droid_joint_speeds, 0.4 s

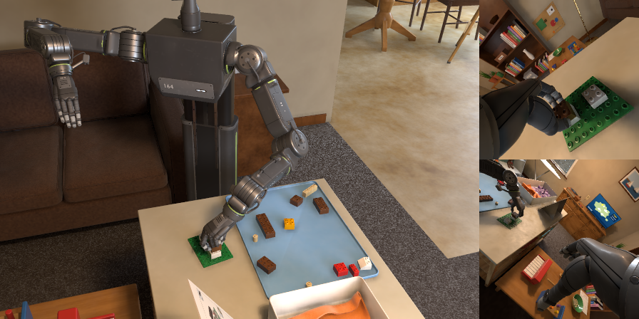R joints 116 75 -99 126 -84 64 -164, 440 -225 358, 0 0 -100, 80 60 0, 81, tips 13 -10 103, 18 89 104, 3 90 105, -11 90 102, -24 88 86. L joints 23 35 -22 88 62 -67 -34, 533 225 47, -2 -2 -100, -66 75 0, 26, tips 13 -21 104, 20 -59 105, 4 -59 104, -8 -33 51, -17 -32 46. Torso joints 770. Base. Camera 1500 554 1054, -80 -21 -57, -26 96 1

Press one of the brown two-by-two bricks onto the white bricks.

[0.00, 0.00, 0.00, 0.00, 0.00, 0.00, 0.00, 0.00, 0.000, 0.000, 0.000, 0.000, 0.000, 0.000, 0.000, 0.000, 0.000, 0.000, 0.000, 0.000, 0.000, 0.000, 0.000, 0.02, -0.01, -0.01, -0.03, 0.00, 0.00, -0.01, 0.87, 0.000, 0.000, 0.000, 0.000, 0.000, 0.000, 0.000, 0.000, 0.000, 0.000, 0.000, 0.000, 0.000, 0.000, 0.000, 0.000, 0.000, 0.000, 0.000]
